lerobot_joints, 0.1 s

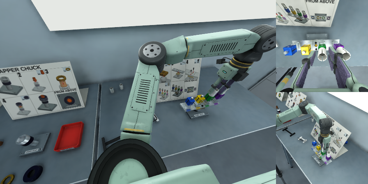R joints 18 111 83 84 69 99 -104, 473 -485 188, 0 0 -100, -1 -100 0, 40. Torso joints 613. Base. Head -12 48. Camera 233 -17 541, 65 -14 -74, -21 -98 0
{"j1.pos": 17.7, "j2.pos": 111.4, "j3.pos": 82.9, "j4.pos": 84.4, "j5.pos": 69.0, "j6.pos": 98.6, "j7.pos": -104.3, "grip.pos": 33, "t1.pos": 613.0, "forward.pos": 0.0, "left.pos": 0.0, "turn_left.pos": 0.0, "pan.pos": -12.1, "tilt.pos": 48.0}

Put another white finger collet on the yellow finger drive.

{"j1.pos": 17.8, "j2.pos": 111.8, "j3.pos": 82.7, "j4.pos": 83.9, "j5.pos": 68.7, "j6.pos": 99.0, "j7.pos": -104.3, "grip.pos": 33, "t1.pos": 613.1, "forward.pos": 0.0, "left.pos": -0.1, "turn_left.pos": 0.0, "pan.pos": -12.2, "tilt.pos": 47.9}
